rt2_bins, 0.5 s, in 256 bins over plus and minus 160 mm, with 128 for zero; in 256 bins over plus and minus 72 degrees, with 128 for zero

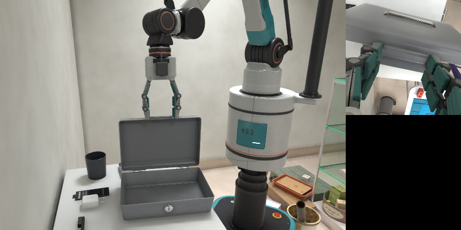R 618 -161 248, 13 10 -99, -62 78 0, 70. Camera 1244 230 469, -83 -47 -30, -49 87 1

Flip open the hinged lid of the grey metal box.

0 102 108 124 133 121 128 74
